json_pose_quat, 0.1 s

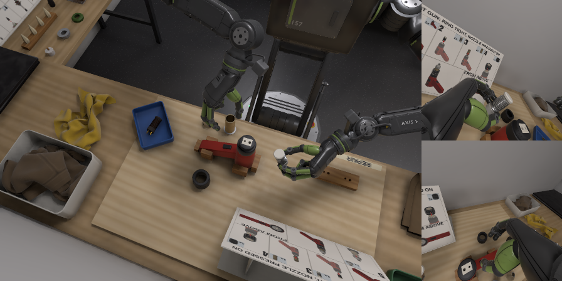R 499 -136 282, 21 33 -92, 70 -71 -10, 50, tips 15 14 124, 23 79 125, 7 79 125, -10 40 66, -21 39 60. L 523 42 199, 16 -93 -34, -99 -17 0, 23, tips 15 -27 124, 23 -65 125, 6 -65 125, -11 -43 56, -22 -42 51. Camera 857 -14 962, -38 -19 -91, -36 93 -4
{"right": {"position": [0.499, -0.136, 0.282], "rotation": [0.117, -0.911, -0.362, -0.161], "gripper": 0.050, "thumb": [0.015, 0.014, 0.124], "index": [0.023, 0.079, 0.125], "middle": [0.007, 0.079, 0.125], "ring": [-0.010, 0.040, 0.066], "little": [-0.021, 0.039, 0.060]}, "left": {"position": [0.523, 0.042, 0.199], "rotation": [0.370, 0.627, -0.528, 0.437], "gripper": 0.023, "thumb": [0.015, -0.027, 0.124], "index": [0.023, -0.065, 0.125], "middle": [0.006, -0.065, 0.125], "ring": [-0.011, -0.043, 0.056], "little": [-0.022, -0.042, 0.051]}}

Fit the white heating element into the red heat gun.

{"right": {"position": [0.511, -0.083, 0.293], "rotation": [0.135, -0.892, -0.415, -0.119], "middle": [0.007, 0.080, 0.125]}, "left": {"rotation": [0.370, 0.628, -0.527, 0.438], "gripper": 0.009, "thumb": [0.017, -0.047, 0.118], "index": [0.022, -0.055, 0.122], "middle": [0.006, -0.055, 0.121], "ring": [-0.011, -0.044, 0.055]}}
